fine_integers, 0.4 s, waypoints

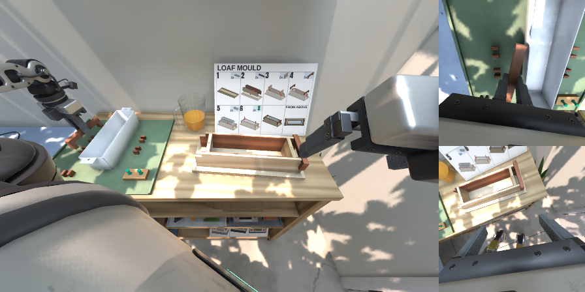R 313 -58 318, 38 14 -91, 34 -94 0, 110. L 210 693 111, 1 0 -100, 30 -95 0, 17. Base. Head 30 48. Camera 108 40 481, 58 34 -74, 50 -87 0
31317,-5761,31832,-29597,-5267,-6278,11000,21004,69277,11128,31042,4723,95,1674,0,0,0,5248,8380

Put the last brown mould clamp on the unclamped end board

31349,-5791,31814,-29595,-5270,-6276,11000,23188,64400,16598,31089,4888,19,0,-1,0,4,5211,8344
